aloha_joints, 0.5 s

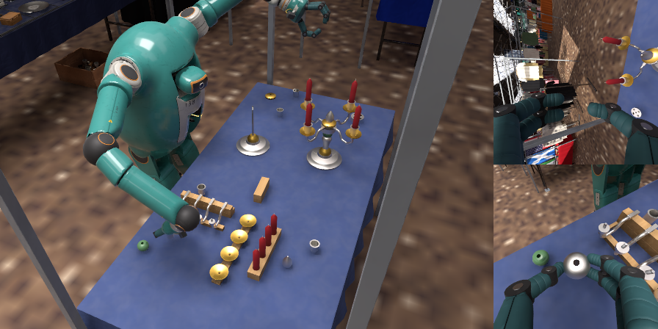R joints 58 81 -80 73 120 -95 -63, 291 -475 844, -56 31 -77, 49 87 0, 29, tips 0 -24 145, 12 24 147, -12 22 147. L joints 109 82 -74 119 -122 68 -108, 560 234 1274, 91 0 -42, -42 0 -91, 30, tips 0 24 129, 12 -23 131, -12 -23 131. Torso joints 487. Base. Camera 892 -1173 1883, -31 68 -66, 92 40 -2
[1.910, 1.437, -1.285, 2.082, -2.133, 1.191, -1.887, 0.24, 0.000, 0.024, 0.129, 0.012, -0.023, 0.131, -0.012, -0.023, 0.131, 1.005, 1.416, -1.388, 1.277, 2.087, -1.652, -1.101, 0.23, 0.000, -0.024, 0.145, 0.012, 0.024, 0.147, -0.012, 0.022, 0.147, 0.487, 0.000, 0.000, 0.000]

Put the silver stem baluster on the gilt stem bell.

[1.909, 1.438, -1.285, 2.083, -2.133, 1.190, -1.887, 0.24, 0.000, 0.024, 0.130, 0.012, -0.023, 0.131, -0.012, -0.023, 0.131, 1.038, 1.464, -1.361, 1.385, 2.113, -1.669, -1.003, 0.12, 0.000, 0.001, 0.134, 0.012, 0.003, 0.140, -0.012, 0.003, 0.140, 0.487, 0.000, 0.000, 0.000]
